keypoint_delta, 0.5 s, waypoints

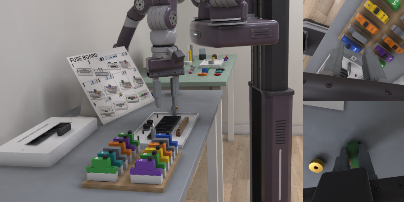R -168 407 2002, 0 100 0, -98 0 18, 20. L 27 247 1051, 0 100 0, -98 0 -19, 37. Base. Camera 427, -1 22 97, 100 6 0

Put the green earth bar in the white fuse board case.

R500483500480500504520500497 L500500500 B500500500
